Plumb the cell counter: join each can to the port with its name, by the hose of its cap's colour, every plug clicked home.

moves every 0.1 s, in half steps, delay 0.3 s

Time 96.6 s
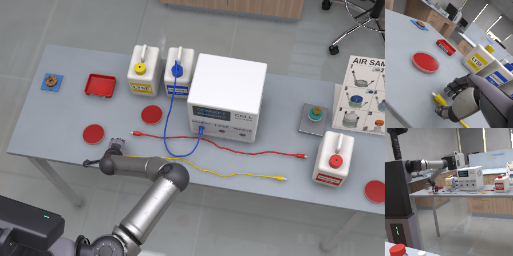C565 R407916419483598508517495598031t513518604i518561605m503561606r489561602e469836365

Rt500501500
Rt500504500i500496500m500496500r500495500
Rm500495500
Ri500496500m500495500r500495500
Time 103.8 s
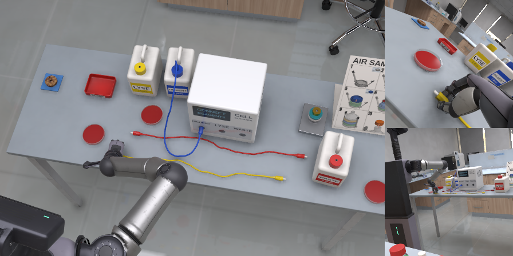C565 R406919419483598508517495598012t513526605i518550606m503551605r490547602e468837365

Ri499500500r500502500
Ri500499500r500502500
R495500498
R493502499t499500500
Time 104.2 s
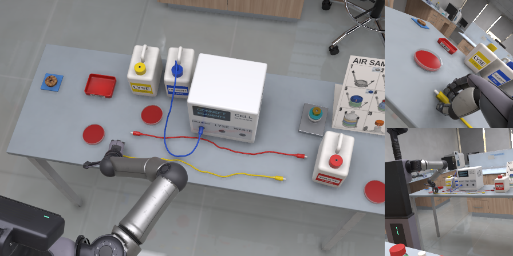C565 R406919419483598508518495598022t513522605i518558605m503557605r490556602e468837365

hold
R495502498
hold
Rt501504500i500497500m500496500r500496500
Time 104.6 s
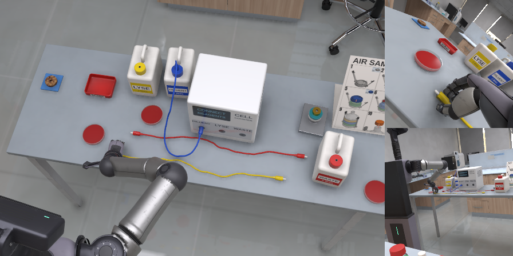C565 R406919419483598508517495598022t512522604i518556605m503557605r490557602e468837366

Rt501505500i500496500r500495500
Ri500496500m500496500
Rt501505500i500496500m500495500r500495500
Rt501504500i500496500r500495500
Rt501500500i500501500m500495500r500495500
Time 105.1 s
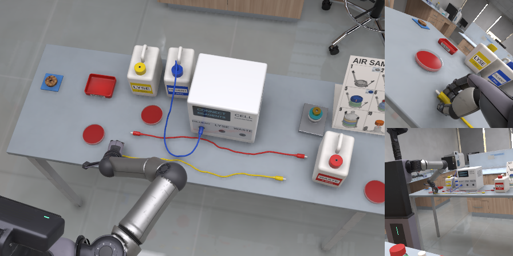C565 R405919419483598508517495598017t512524604i518554605m503555605r490554602e468837366

Rt501505498i500498499m500500499
Rt501512496i500494498m500498499
Rt502519493i499490497m500497498
Ri499490497
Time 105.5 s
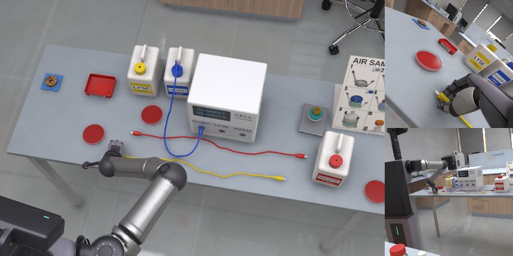C565 R405919419483598508517495598013t512526605i518552606m503551605r490549602e467837366

Rt501517494m500495499r500499500
Ri500489496m500495498
hold
hold
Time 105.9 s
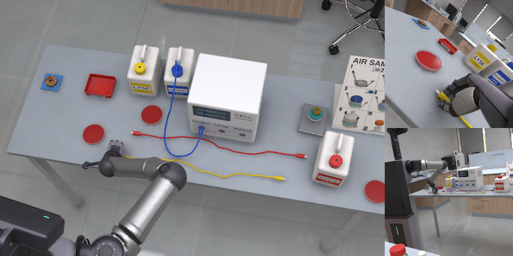C565 R405919419483598508517495598010t513529604i517552605m503551605r490547602e467837366

R499500498t502517493r500497499
hold
R499498498
hold
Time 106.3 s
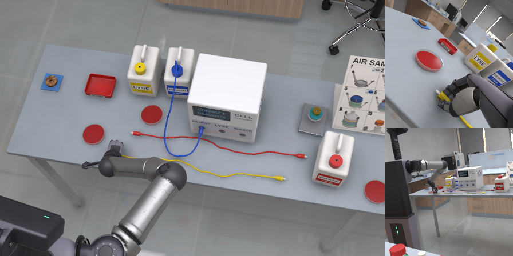C565 R405919419483598508517495598010t513529604i518552605m503551605r490547602e467837366

hold
Rt501512496i499493498m501497499
hold
R497492499
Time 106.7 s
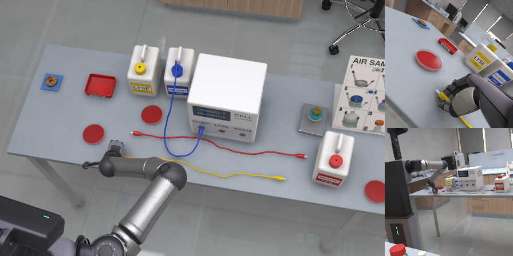C565 R405919419483598508517495598010t513529604i518552605m503551605r489546602e468837366

R497480499
R497464499e512484493
R497450499
R497446499
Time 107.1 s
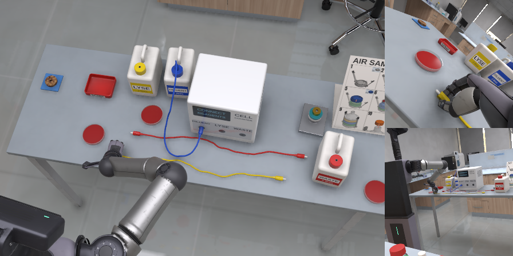C565 R405918419483598508517495598010t513529604i517552605m504551605r489546602e468837366

R499452498
R499464498
R499480498500498500500
hold
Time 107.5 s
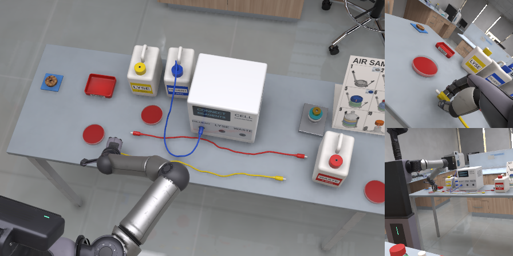C565 R405911419483598508518495598010t513529604i517552605m504551605r489546602e469834365

R497498499
hold
hold
hold
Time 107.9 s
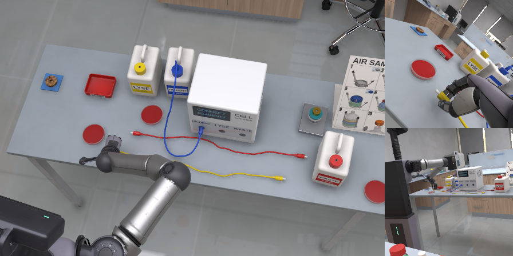C565 R406907418482598508517495598010t513529604i517552605m504551605r489546602e471831364

hold
R501490508503496492500t501514496i500491497
R504482520506492484500t501515495m500496499
R506474530508488479500
R508472534509484476500i500490497
R510468539512482471500
R514464542514478466500
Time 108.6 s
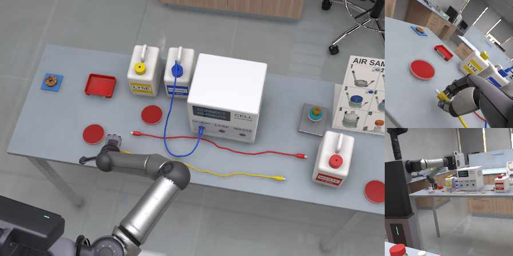C565 R406906420486599509515493599010t513529604i517552605m504551605r489546602e470830364

R513460546517476462500e479474511
R512460549518476460500e479478511
R513462551518476460500
R514460553516476461500
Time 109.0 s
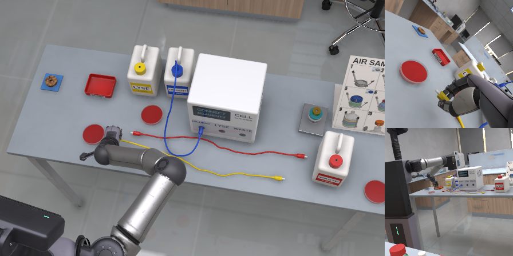C565 R408901427500599515503485599010t513529604i518552605m504551605r489546602e467826366

R515462550516476461500
R514460548516476461500
R514462548518476460500
R515460550518474462500
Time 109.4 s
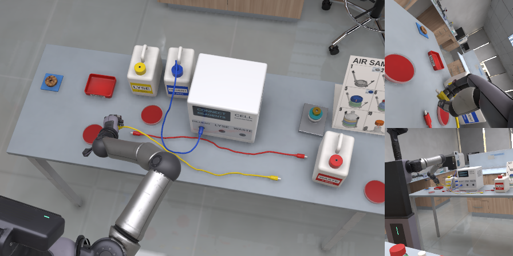C565 R412895436520595526484477596010t514529604i518552605m504551605r489546602e464821368

R515462550517474462500
R515462550517476462500e485488504
R515462550516476461500e486490504
R514464548516476461500e486490504
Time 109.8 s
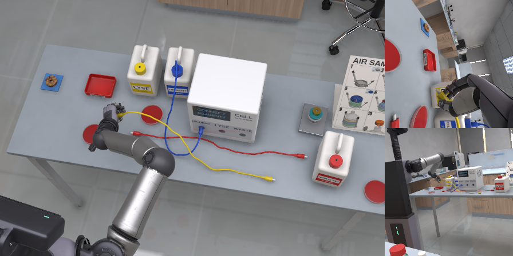C565 R415888445536585538465474590010t514529604i518552605m504551605r489546602e460817369

R516462548518476460500
R516462548518474462500
R517462549517474462500
R519464549516476461500
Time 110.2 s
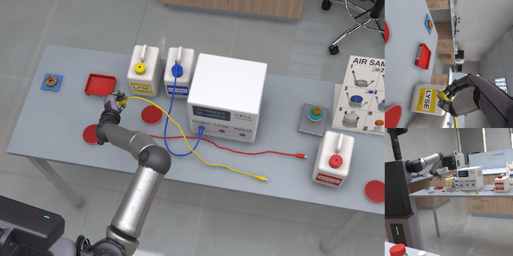C565 R418882454547571552447476581010t514529604i518552605m504551605r489545602e458815370

R519466550516476461500
R518468551518476460500
R518466551517476462500
R519466549517476462500
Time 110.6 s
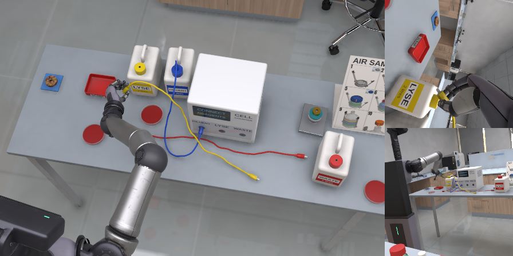C565 R421875463553554565431482570010t514529604i518552606m504551605r489545601e455813370

R519466550517476462500e500518504
R520472552517476462500
R524492557513480468500
R527510558509486476500
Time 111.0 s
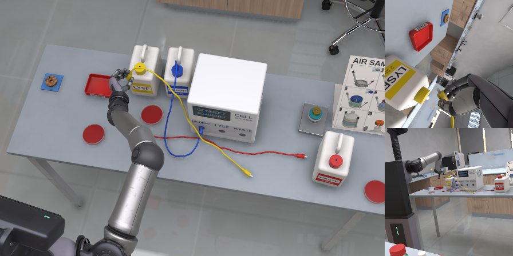C565 R425869472553535577419493558010t514529604i518552606m504551605r490544601e453813371

R526524550505492487500t500516494i499489496m500495498
R518524536t500515495i499490497
R510516518t501517494i499488496
R502506506t501515495i499490497
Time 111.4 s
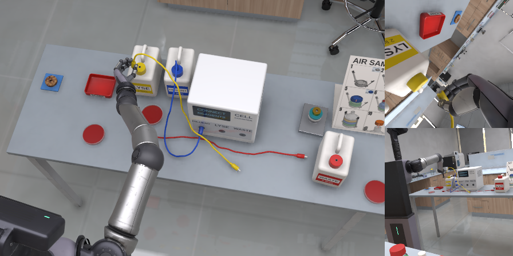C565 R429867482548519586412506548010t514529604i518552606m504551605r490544601e452820373

hold
hold
hold
hold
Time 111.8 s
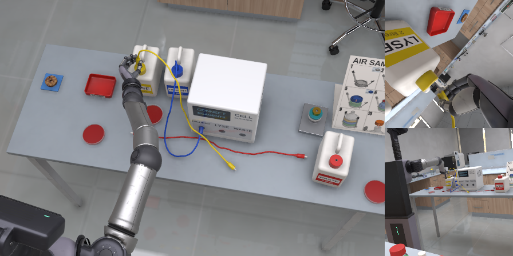C565 R431870488547517587412507547010t514529604i518552606m503551605r490544601e450826375

hold
hold
R496496495
hold
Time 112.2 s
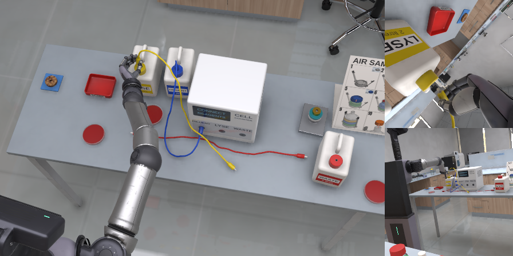C565 R431870488547517587412507547010t514529604i517553606m503551605r490544601e450827375

hold
Rt499514495i500489496
R499496498
hold
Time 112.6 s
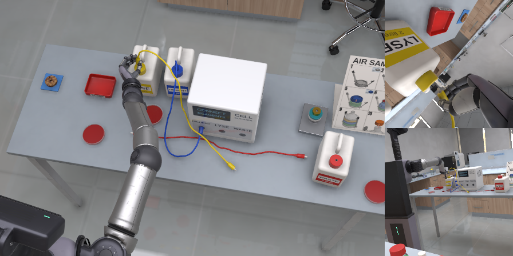C565 R431870487547517587412507547010t514529604i517553606m503551605r490544601e450826375

hold
hold
hold
hold
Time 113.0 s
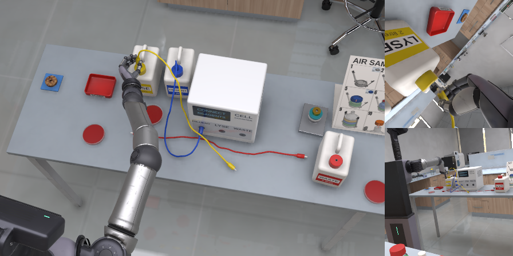C565 R431870487547517587412507547010t514529604i518552606m503551605r490544601e450826375

hold
hold
hold
hold
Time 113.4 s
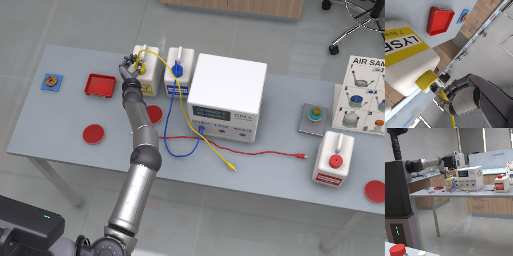C565 R431870487547517587412507547010t514529604i518552605m503551605r490544601e450826375

hold
hold
hold
hold
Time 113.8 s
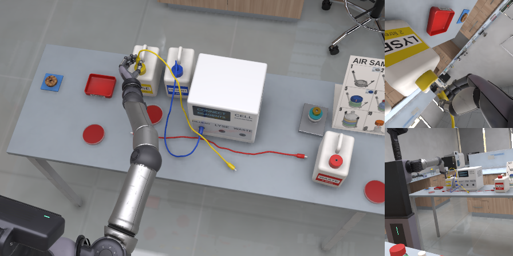C565 R431870487547517587412507547010t514529604i518552605m503551605r490544601e450826375

hold
R498498496505500496500
R498498494511500491500
R497498493518500486500
R497498493523500482500
R495500493524500481500
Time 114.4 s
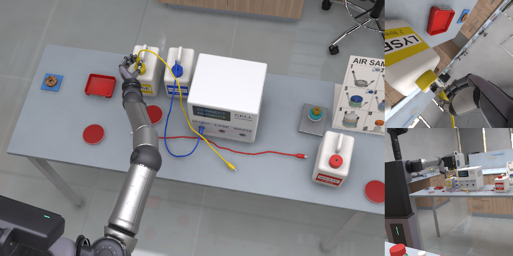C565 R431870487547516587412507547010t514529604i518552605m503551605r490544601e450826375

R496500495523500482500
R497504497518500486500
R497506497511500491500
R497504497507500495500
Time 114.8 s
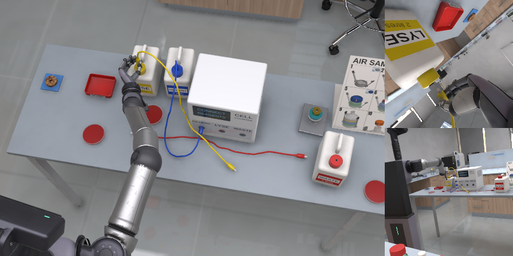C565 R431870487548500588413510548010t514529604i518552605m503551605r490544601e450829375

hold
hold
hold
hold
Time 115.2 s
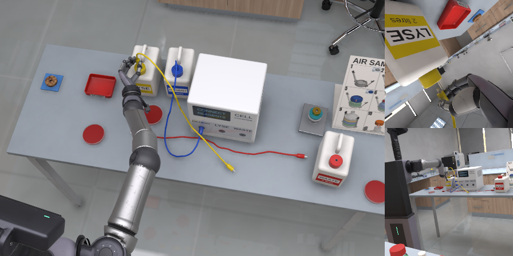C565 R431871487548491587413511549010t514529604i518552605m503551605r490544601e448831375

hold
hold
hold
hold
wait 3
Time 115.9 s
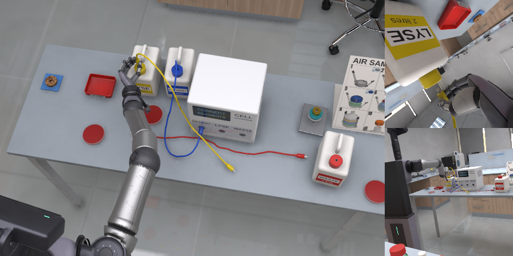C565 R431871487548491587413511549010t514529604i518552605m503551605r490544601e448832375

hold
hold
hold
hold
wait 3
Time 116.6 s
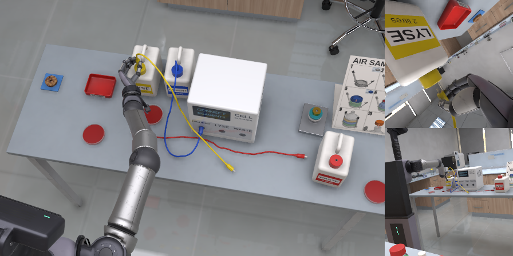C565 R431871487548491587413511549010t514529604i518552605m503551605r490544601e448832375

hold
hold
hold
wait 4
R498506496497500503500
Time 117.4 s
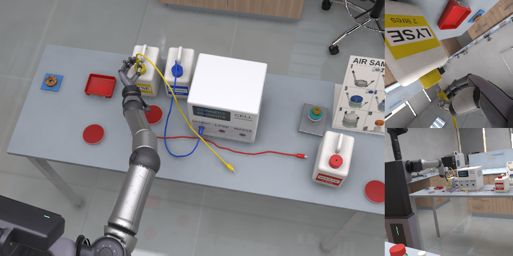C565 R431871487548491587413511549010t514529604i518552605m503551605r490544601e448832375

R499512498495500504500
R499518498495500504500
R497516499e499516498
R497514497498500501500
R498510496
R498506496
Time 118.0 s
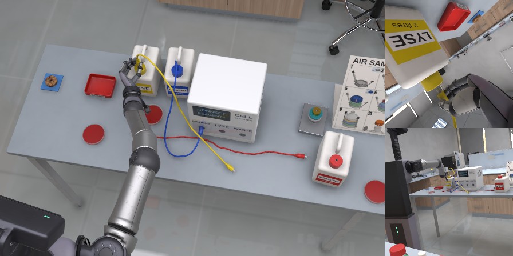C565 R431873487548494588413511548010t514529604i518552605m503551605r490544601e448833375

hold
Rt500517493i500489496
Rt502520492i499487495m500494497r500499500
Rt502522491i499486495m500493497
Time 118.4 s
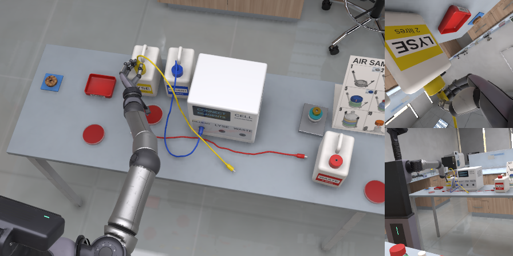C565 R431875486548495588413511548010t513529604i518552605m503551605r490544601e448834375

hold
Rm501493497r500498500
R497504499
R497508499
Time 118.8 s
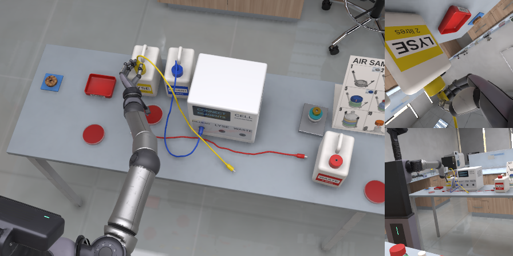C565 R431875486548495588413511548010t513529604i517552605m503551605r489544601e448835375

R497512499
R497512499r501500500
R497512499
R497512499
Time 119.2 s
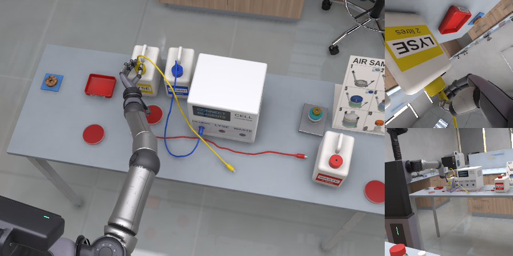C565 R431875487548495588413511548010t513529604i517552605m503551605r489544602e448835375

R498512496
Rr500498499
hold
R497510499
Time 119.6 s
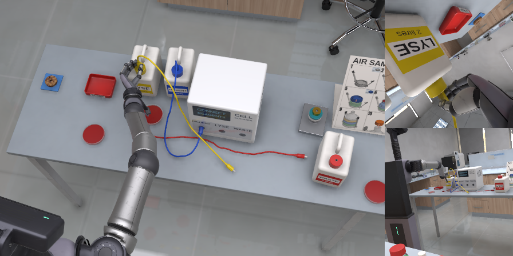C565 R431876487548494587413510548010t512529604i517552605m503551605r490544602e447836375

hold
hold
hold
hold
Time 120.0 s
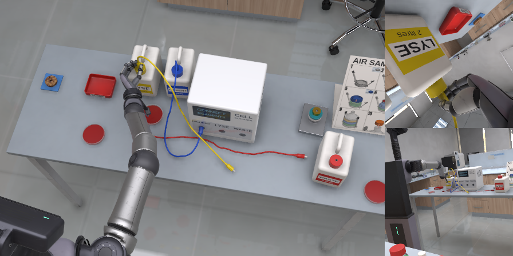C565 R431876486548494587413510548010t512529604i517552605m503551605r490544602e447836375

R497502499
R497496499
R497492499
R499490498
Rt502519493i500487496m500494498
Rt501515494i500490497m500495498r500499500
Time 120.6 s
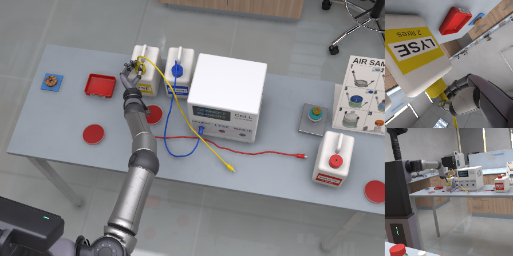C565 R431876486548495588413510548010t512529604i517552605m503551605r490544602e447836375

Rt500509497i500494498m500498499r500504500
R497494497t499498499i500502499m500505499r499513501
Rt499490500i500507500m500508500r500515501
Rt498489500i500508500m500509500r500511500
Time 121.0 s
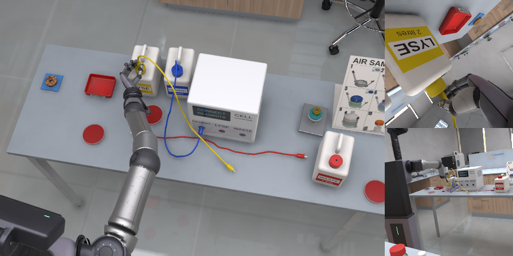C565 R431876487548495588413511548010t514529604i517552606m503551605r490543602e448835375

Rt499489500i501507500r500508500
Rt500495500i500503500m500503500
hold
R496498495
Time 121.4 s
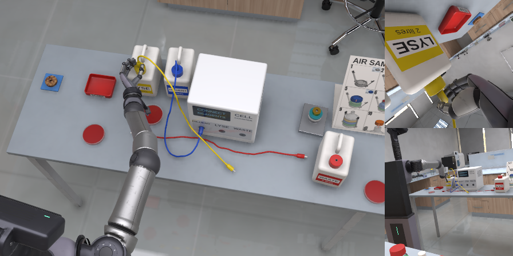C565 R431875486548495588413511548023t513522604i517558606m503558605r489557602e448834375

R487496480t500501500
R477492462
R466488441
R461482430e538458486
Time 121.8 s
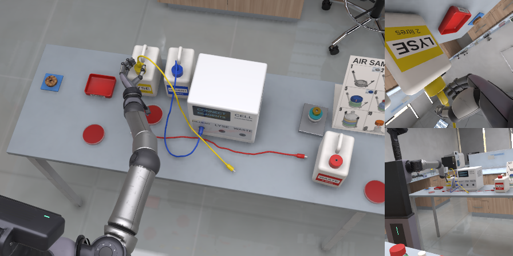C565 R431875486548495588413511548031t513517604i517561605m503561605r489561602e448834375

R464482435
R472484451
R483490470
R492494486
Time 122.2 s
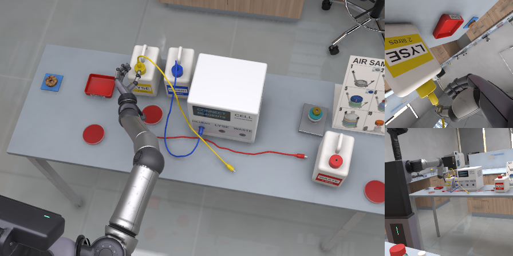C565 R426874479548495588413511548030t513518604i517561605m503561605r489561602e452828374

hold
hold
R503498507495500504500
R510500518491500510500
